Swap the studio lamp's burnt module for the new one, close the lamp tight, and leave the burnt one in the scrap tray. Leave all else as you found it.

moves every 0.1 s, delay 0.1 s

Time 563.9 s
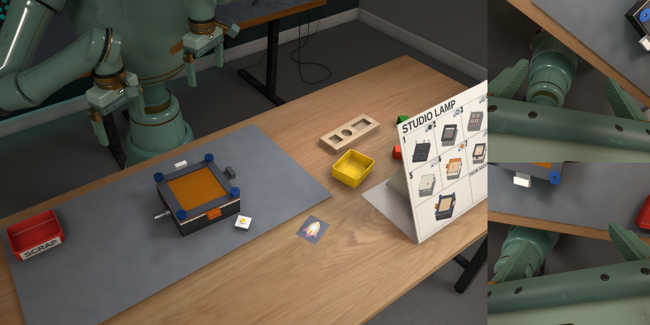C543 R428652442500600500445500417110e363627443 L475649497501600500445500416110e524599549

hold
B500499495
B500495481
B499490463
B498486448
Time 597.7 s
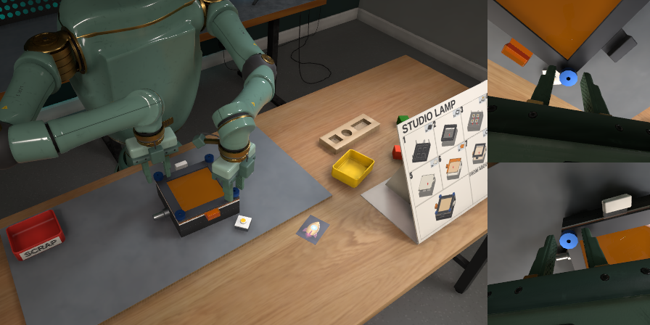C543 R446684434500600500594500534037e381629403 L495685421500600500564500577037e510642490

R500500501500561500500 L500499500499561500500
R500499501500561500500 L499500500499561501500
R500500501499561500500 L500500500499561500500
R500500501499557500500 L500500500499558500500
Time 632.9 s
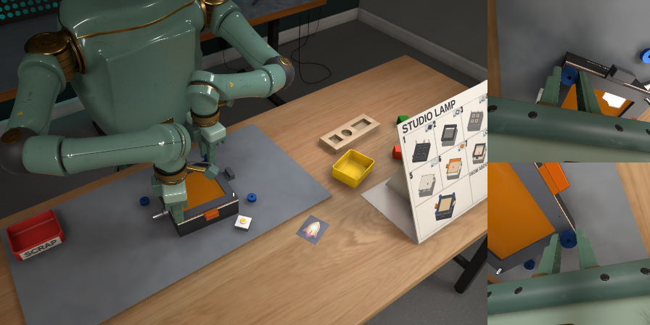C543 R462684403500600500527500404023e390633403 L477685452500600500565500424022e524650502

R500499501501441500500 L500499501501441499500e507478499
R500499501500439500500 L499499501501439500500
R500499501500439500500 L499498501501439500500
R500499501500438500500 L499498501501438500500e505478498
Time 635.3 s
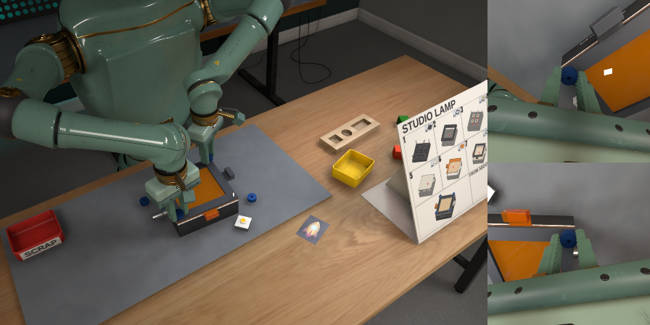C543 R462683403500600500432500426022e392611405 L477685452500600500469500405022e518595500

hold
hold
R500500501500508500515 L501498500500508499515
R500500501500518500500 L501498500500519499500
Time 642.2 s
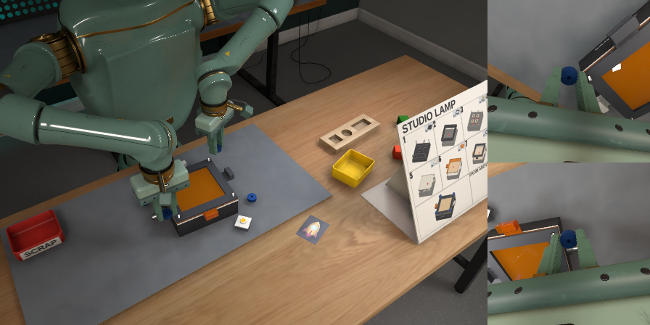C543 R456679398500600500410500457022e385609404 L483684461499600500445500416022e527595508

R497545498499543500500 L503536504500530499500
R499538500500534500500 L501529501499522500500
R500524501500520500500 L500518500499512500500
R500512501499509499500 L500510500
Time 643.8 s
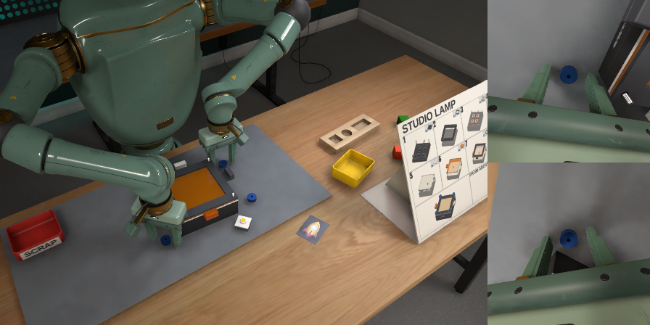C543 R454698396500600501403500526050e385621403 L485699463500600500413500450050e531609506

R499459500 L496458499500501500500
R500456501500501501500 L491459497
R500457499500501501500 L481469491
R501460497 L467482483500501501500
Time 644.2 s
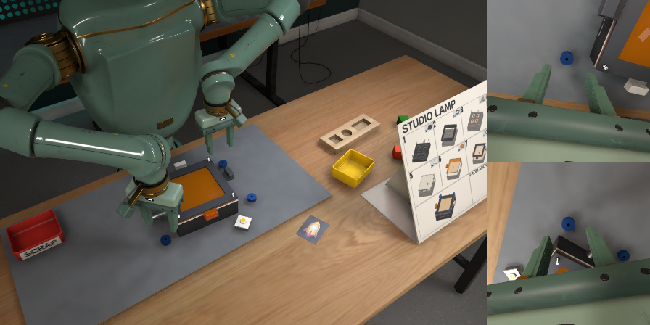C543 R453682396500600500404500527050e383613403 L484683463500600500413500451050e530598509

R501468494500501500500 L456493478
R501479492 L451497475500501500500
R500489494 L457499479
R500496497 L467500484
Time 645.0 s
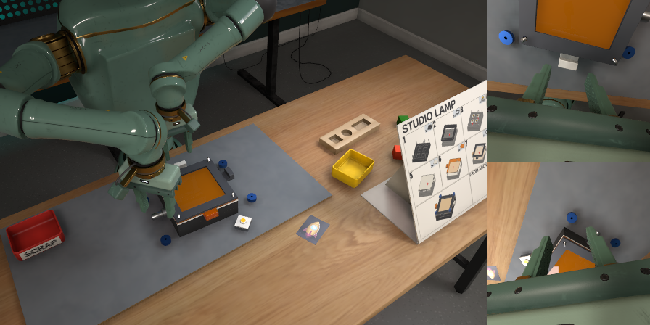C543 R454668393500600500404500528050e383606405 L458678449500600500412500452050e508597493

R500499501500500500500
hold
hold
L501500500
hold
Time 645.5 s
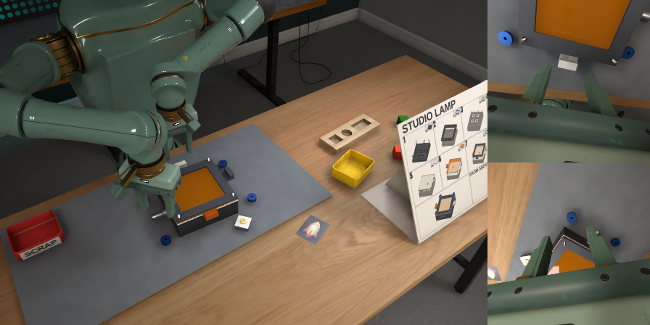C543 R454668393500600500404500528050e383606405 L458678449500600500412500452050e509597493

hold
hold
L499508502
L499516503500501500500
L500520503
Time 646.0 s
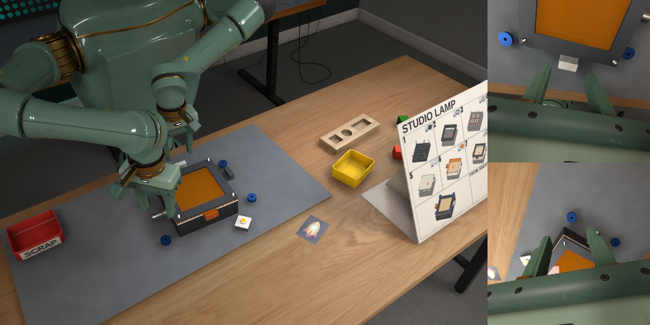C543 R454668393500600500404500528050e383606405 L459680449500600500412500452050e509598493

L500520501
L499518501
L499514501
L500507500
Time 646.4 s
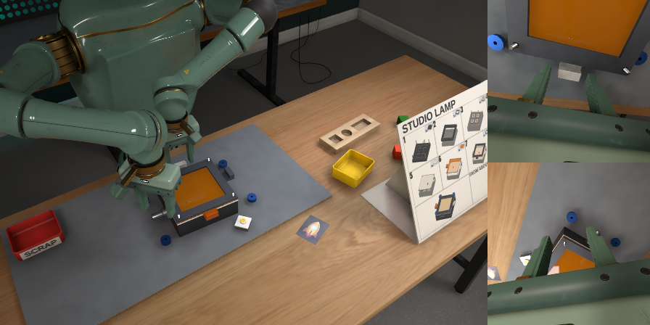C543 R454668393500600500404500528050e383606405 L458688450500600500412500453050e509603491

hold
hold
hold
L500499501500500500460
L500499501500500500460
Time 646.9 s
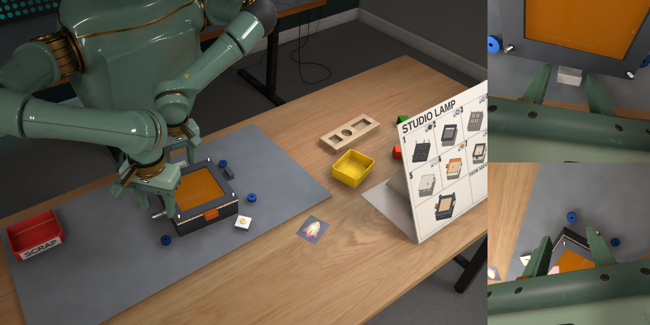C543 R454668393500600500404500528050e383606405 L458690450500600500412500453050e509604491

L499500501500500500460
L499500500500500500490
L499498500500500500490
L500496500500500500490
L500492501
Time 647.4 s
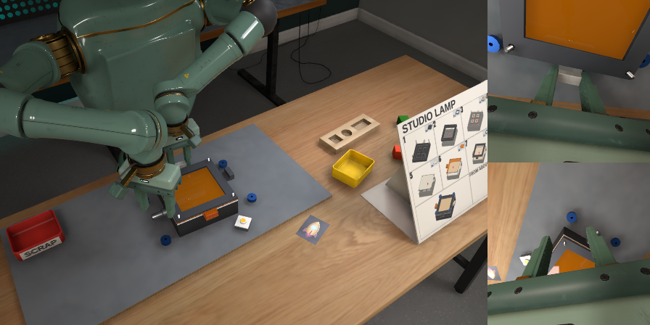C543 R454668393500600500404500528050e383606405 L458690450500600500412500453031e509604491

L500488501
L500485500
L500483500
L500484500
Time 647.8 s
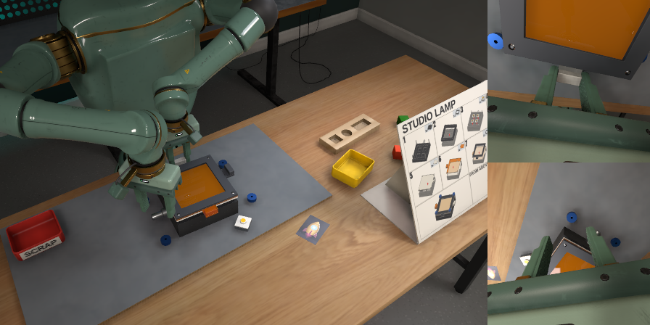C543 R454668393500600500404500528050e383606405 L458686450499600501412500453032e509602492

L500485500
L499487500
L500489500
L500493500
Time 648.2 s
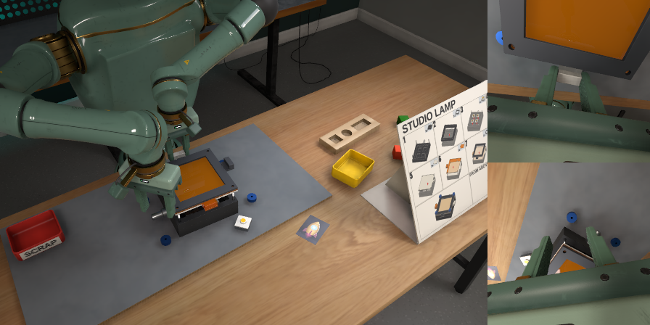C543 R454668393500600500404500528050e383606405 L458680450499600501412500453032e509598493

L500496500
hold
hold
L503498503
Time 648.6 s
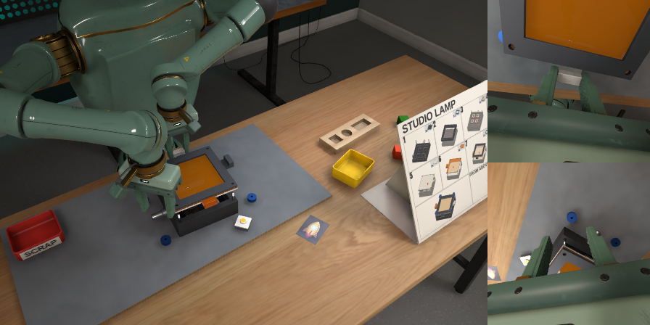C543 R454668393500600500404500528050e383606405 L458679450500600501412500453032e509597493

L506498505498500499500
L511499509
L516499512
L521499516
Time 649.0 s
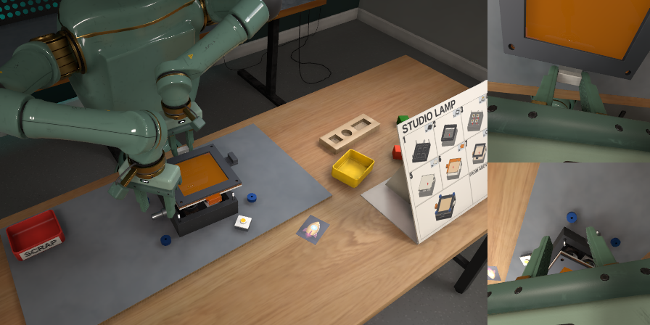C543 R454668393500600500404500528050e383606405 L462679452500600500412500453032e512596495

R500500502 L525498519499499499500
R503500508 L528498522
R507499518 L529498522
R513499531 L529499522
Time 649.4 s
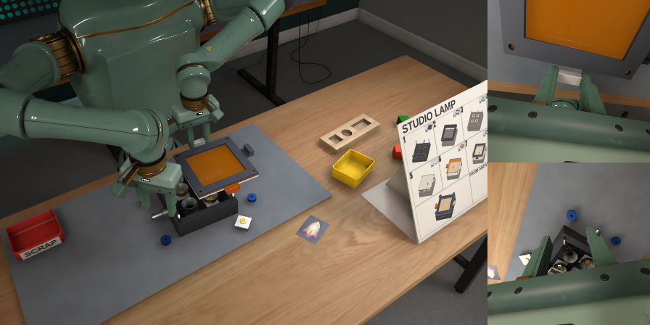C543 R455668395500600500404500529050e383606405 L472679461500600499412499452032e521595503

R518499542 L529499522
R521499548 L529499523500499499500
R521500549 L529498523
R521500550500501500500 L529498523
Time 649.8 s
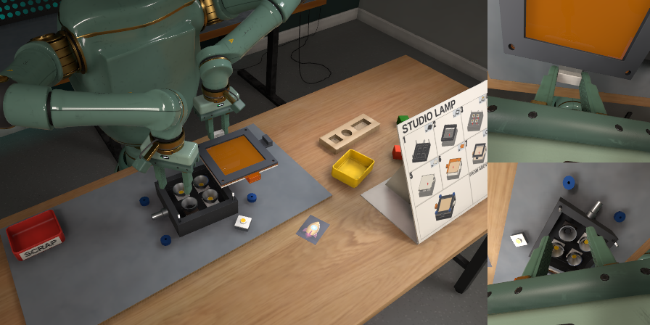C543 R463668412500600500404500528050e390605406 L484679470500600500413500451032e531594514

R519499547 L530498522499500499500
R515499537 L530499523
R510500525 L529499523
R505500513 L528499522
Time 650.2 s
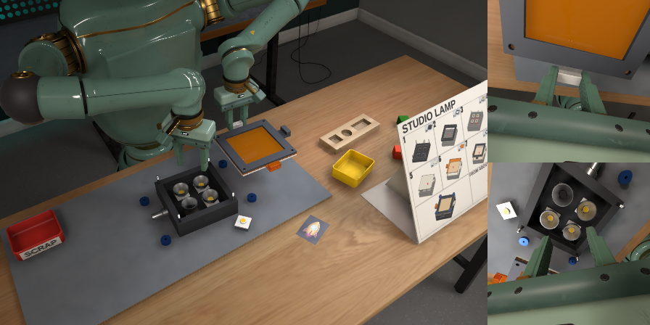C543 R470668430500600499404500529050e401605408 L497679480499600500413499451032e540595527

L526498520500499499500
L523498517
L518498514
L513499510
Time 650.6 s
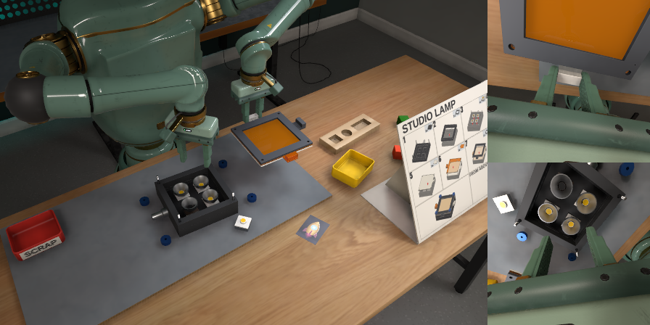C543 R471668432500600500404500529050e403605408 L507679488499600500413499451032e546597541

L509498507
L504498503
hold
hold
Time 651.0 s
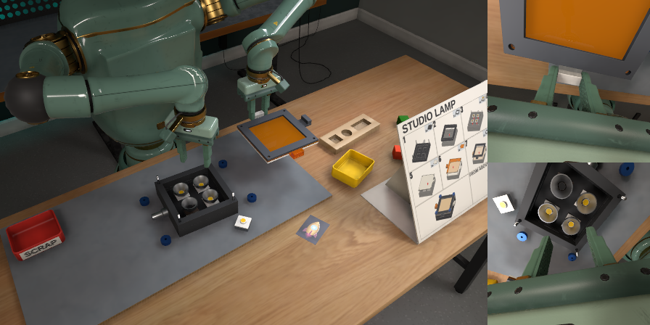C543 R471668432500600500404500529050e403605408 L510679490500600500413500451032e547598547

hold
R498506495
R496513488 L500498500498500499500
R493520482
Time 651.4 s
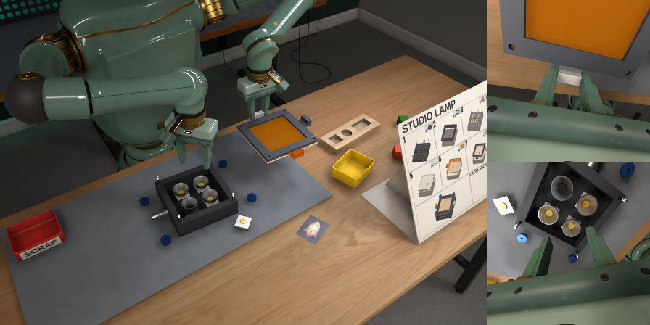C543 R471670430500600500404500529050e403605408 L510679490500600500413500451032e547598546

R492523479
R492524479
R493525479
R495526484
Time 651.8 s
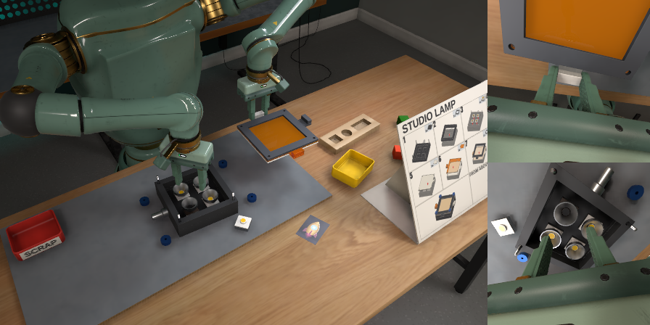C543 R468680421500600500404500529050e399611406 L510679490500600500413500451032e547598547

R496525492
R498519497500500499500
R499514499
R500507500
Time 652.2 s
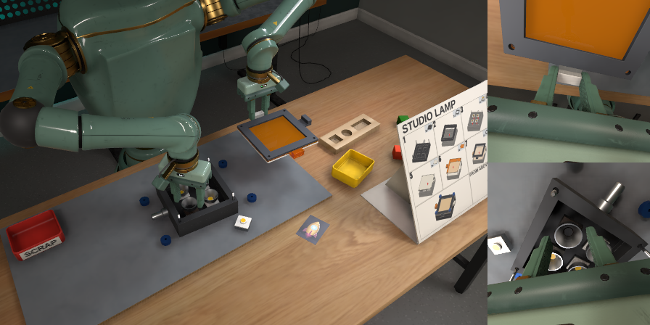C543 R467690417500600500404500529050e397617405 L510679490500600500413500451032e547598547

hold
hold
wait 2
R499499501500500500486
hold
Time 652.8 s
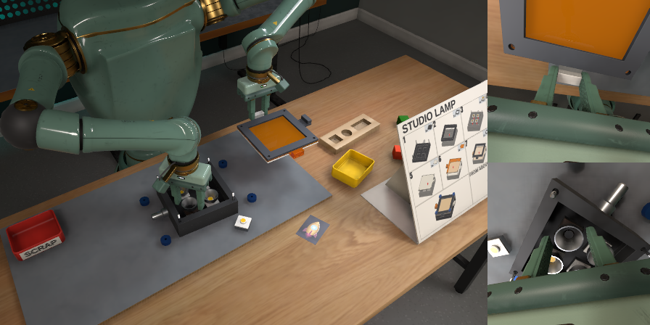C543 R467691417500600500404500529050e398618405 L510679490500600500413500451032e547598547

hold
hold
R500498500
R500492500
R500483500
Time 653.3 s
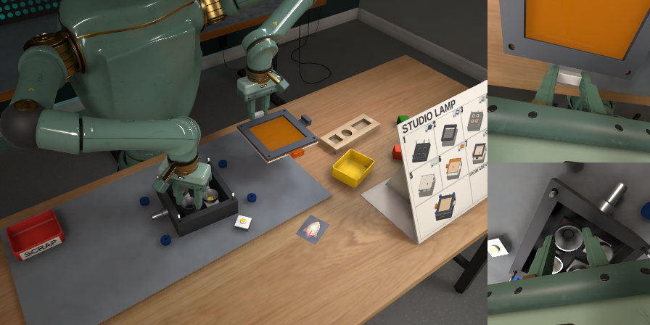C543 R467691417500600500404500529040e397618405 L510679490500600500413500451032e547598547

R500471499
R501464495
R505468483
R509480469
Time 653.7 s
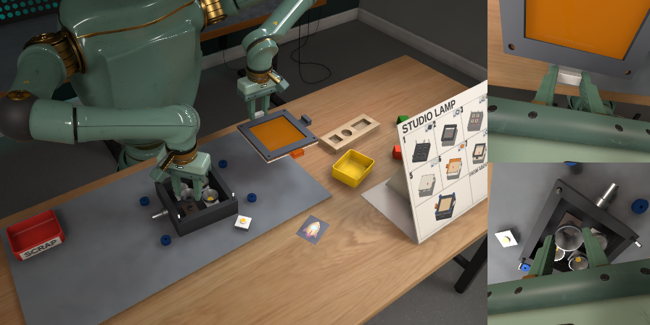C543 R467680416501600500404501529040e396612405 L510679490500600500413500451032e547598547

R513491456
R515499451
R513509458
R509519471
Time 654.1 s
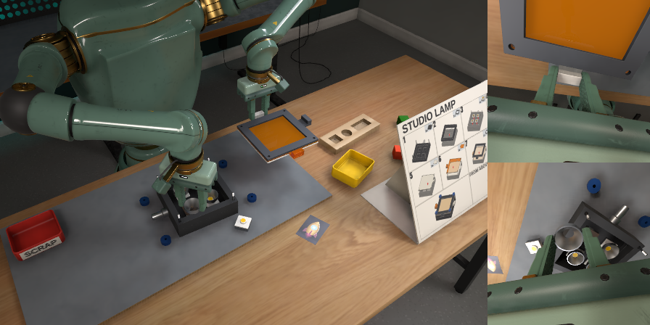C543 R472675400500600501404500529040e400610406 L510679490500600500413500451032e547598547

R505529485
R501535495
R500531500
R499521501
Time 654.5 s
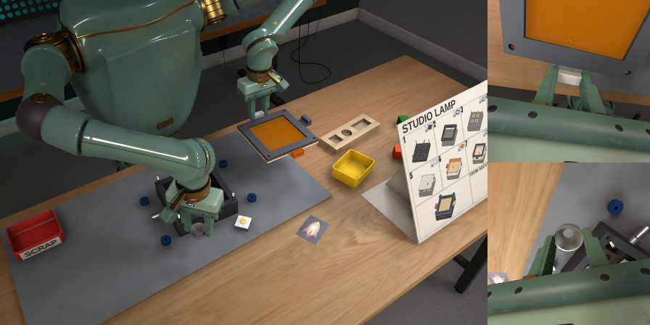C543 R475686392500600501404500529040e405617407 L510679490500600500413500451032e547598547

R499509501
hold
hold
hold
hold
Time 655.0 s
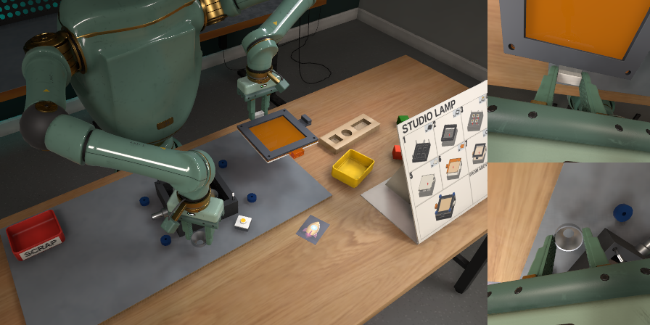C543 R474691392500600500404500529040e405620406 L510679490500600500413500451032e547598547

R500506501
R500512501
R500515500
R499513500
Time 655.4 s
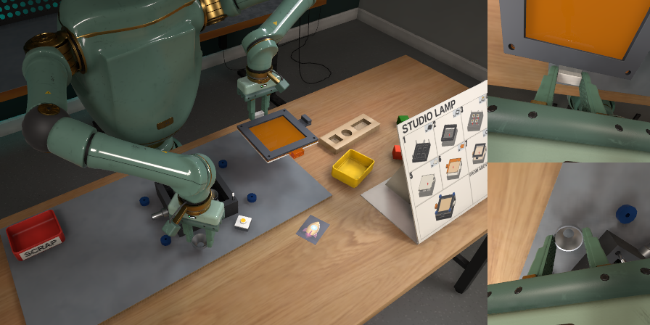C543 R475695392500600500404500529040e406621407 L510679490500600500413500451032e547598547

R499507500
hold
hold
hold
R499501501500500500514
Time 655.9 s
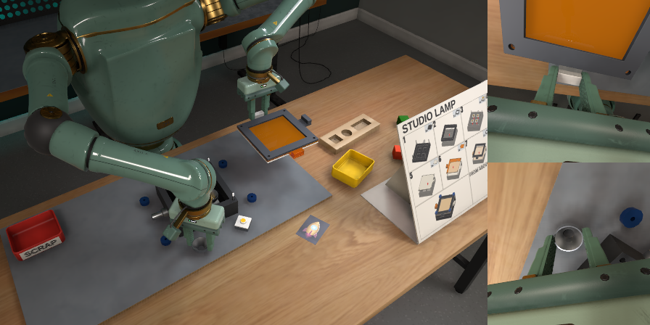C543 R475697392500600500404500529040e406623407 L510679490500600500413500451032e547598547

R499501501500500500508
hold
hold
R500495500500502500500
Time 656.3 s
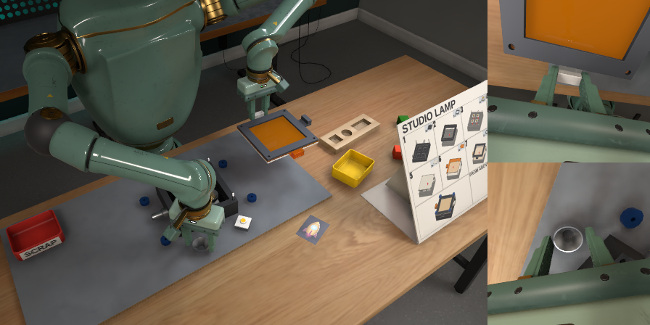C543 R474698392500600500404500529048e406624407 L510679490500600500413500451032e547598547

R500488500500505500500
R500476500500511500500
R499465501499517500500
R497461507499521500500
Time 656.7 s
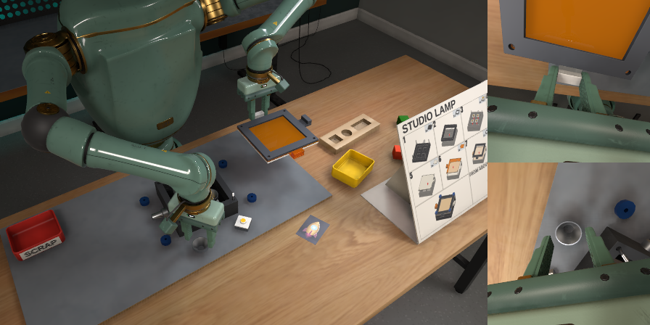C543 R475691392500600500408500540048e405621407 L510679490500600500413500451032e547598547

R495467517500522500500
R490478529500523500500
R486489542500523500500
R484498548501522500500
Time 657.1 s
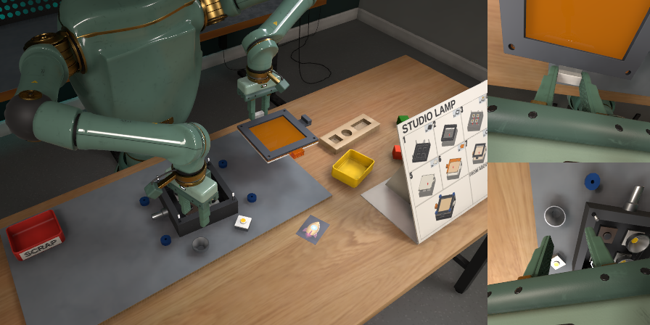C543 R472679401500600499426501567048e401613406 L510679490500600500413500451032e547598547

R486505545501522500500
R490510533501519501500
R494512519501514501500
R497510508501508500500
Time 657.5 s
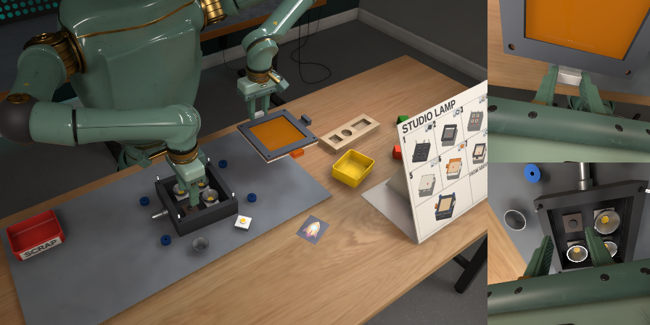C543 R467682417500600500449500586048e396614405 L510679490500600500413500451032e547598547

hold
R499501501500501500500
hold
hold
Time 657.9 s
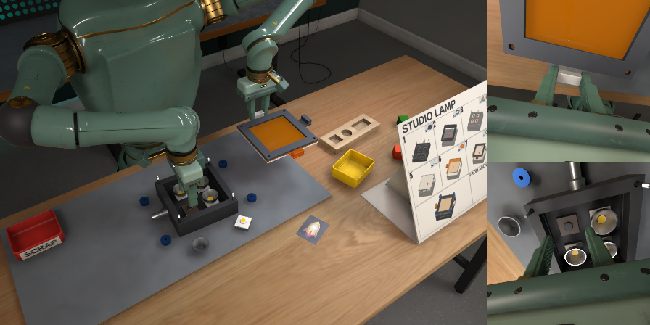C543 R467684418500600500453500589048e396616405 L510679490500600500413500451032e547598547

R500508500500499500495
R500516500
R500521500
R499520500
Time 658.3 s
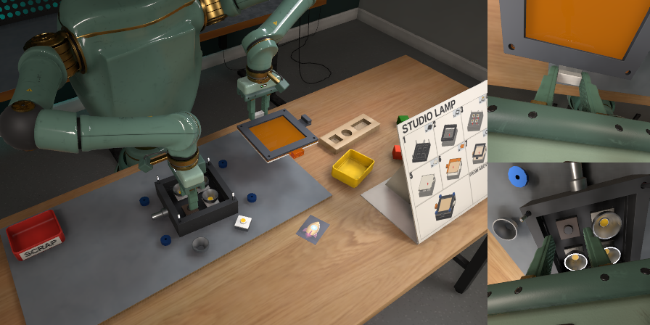C543 R467688417500600500453500588043e397618404 L510679490500600500413500451032e547598547

R499518501
R499514501
R500508501
hold
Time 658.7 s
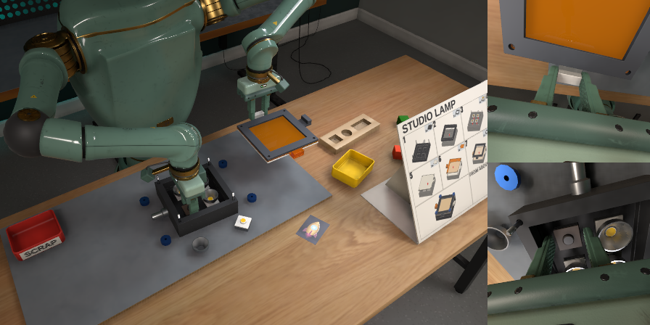C543 R467696417500600500453500588043e398622404 L510679490500600500413500451032e547598547

hold
hold
R499499500500500500460
R499499500500500500460
R500499501500500500463
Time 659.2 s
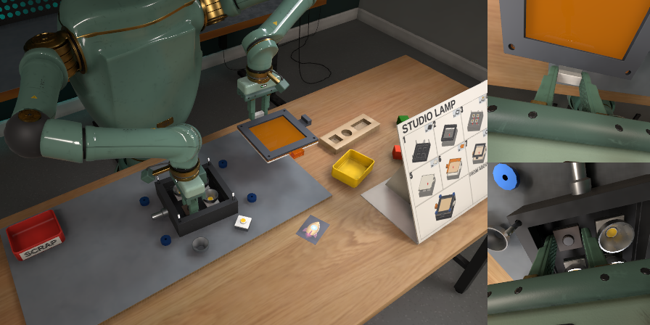C543 R467696417500600500453500588033e398623404 L510679490500600500413500451032e547598547

R500499501
R500496500
R499489500
R499478500
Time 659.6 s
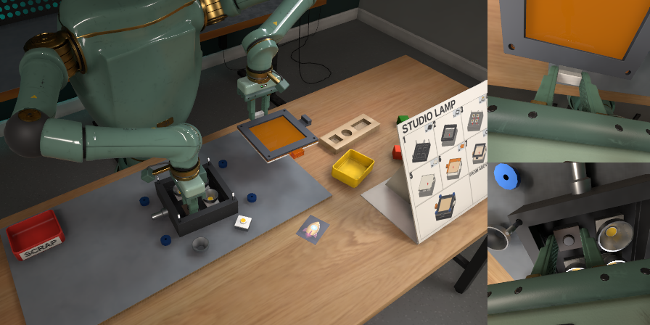C543 R467695417500600500453500588033e398623404 L510679490500600500413500451032e547598547

R500467501
R496464500
R489468498
R483477498
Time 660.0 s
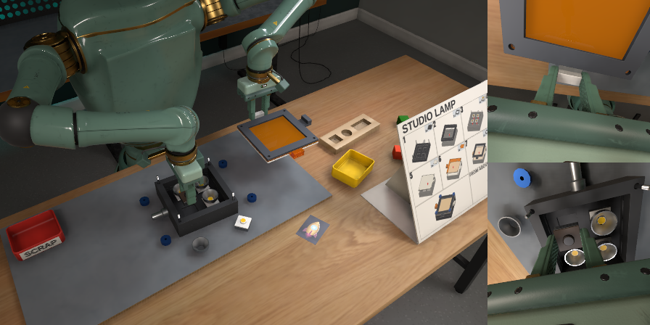C543 R466682417500600500453500588033e396616404 L510679490500600500413500451032e547598547

R482488498
R486496498
R493499499
hold
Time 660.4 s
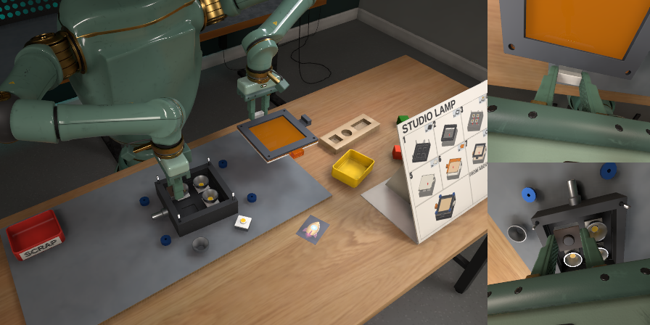C543 R459678416500600500453500588033e389613404 L510679490500600500413500451032e547598547

hold
R490500499
R477501497
R461503495
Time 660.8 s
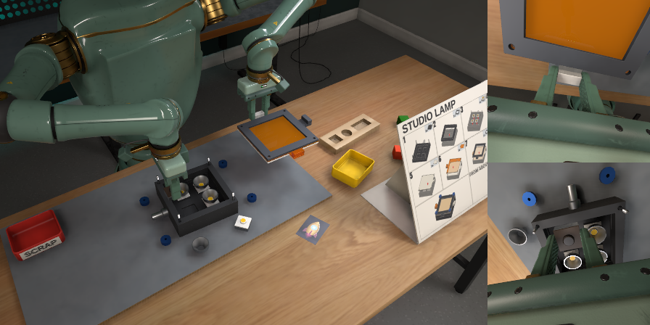C543 R457678416500600500453500588033e387613404 L510679490500600500413500451032e547598547

R449504493
R441504492
R439505491
R439505491
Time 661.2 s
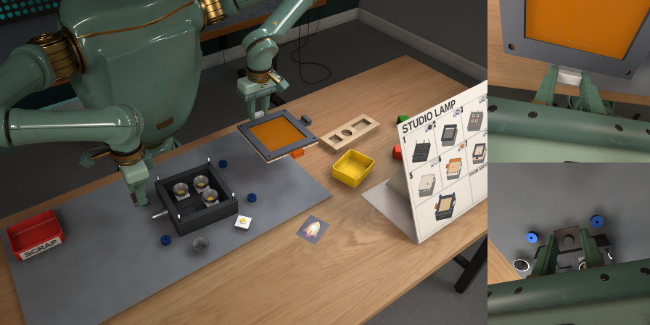C543 R435680412501600500453501588033e367614405 L510679490500600500413500451032e547598547

R440505491
R440505492
R440505491
R439505491
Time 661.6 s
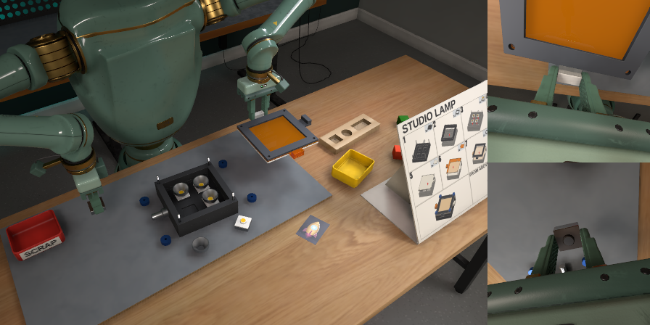C543 R410682408501600500453501588033e341619414 L510679490500600500413500451032e547598547

R439504490
R441505490
R444505491e467524544
R455504493e476519535
